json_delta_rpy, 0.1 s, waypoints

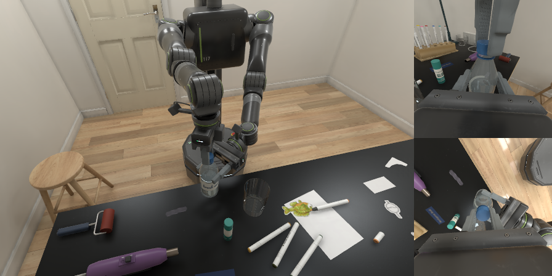R 740 -200 172, 0 -1 -100, -88 48 0, 30. L 744 -204 99, 52 -83 -17, -85 -53 1, 58. Camera 1144 -276 594, -75 14 -65, 22 97 -4

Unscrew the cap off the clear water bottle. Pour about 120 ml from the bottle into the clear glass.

{"right": {"position": {"x": 0.3, "y": 0.6, "z": 0.4}, "rotation": {"roll": 0.4, "pitch": -0.6, "yaw": 37.8}, "grip": 0.22}, "left": {"position": {"x": -0.8, "y": -0.8, "z": -0.1}, "rotation": {"roll": 0.6, "pitch": -0.8, "yaw": -0.2}, "grip": 0.47}}
